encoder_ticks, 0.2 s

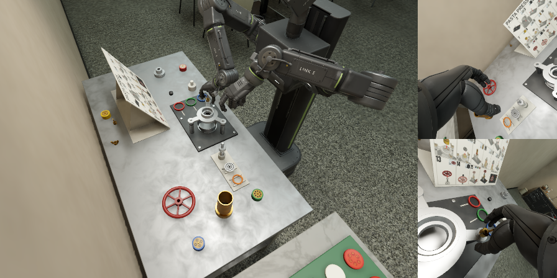R joints 129 4 -131 116 104 -79 160, 419 -82 113, 0 0 -100, 37 -93 0, 47, tips 12 10 105, 20 69 105, 5 69 105, -8 34 55, -18 33 50. L joints 149 53 -121 115 101 -68 46, 473 193 336, 0 0 -100, -98 19 0, 50, tips 13 -8 105, 20 -71 105, 5 -71 105, -8 -34 56, -18 -33 51. Torso joints 585. Base. Camera 831 656 916, -29 -52 -80, -87 49 0
3518,2097,554,3367,3226,1146,3870,47,12,10,105,20,69,105,5,69,105,-8,34,55,-18,33,50,3747,2652,671,3352,3200,1276,2577,50,13,-8,105,20,-71,105,5,-71,105,-8,-34,56,-18,-33,51,585,0,0,2048

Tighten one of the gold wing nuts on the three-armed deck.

3563,2102,528,3440,3126,1230,3776,46,13,9,104,20,69,105,5,69,105,-8,34,55,-18,33,49,3746,2653,670,3354,3199,1277,2578,50,13,-8,105,20,-71,105,5,-71,105,-8,-34,56,-18,-33,51,586,0,0,2048
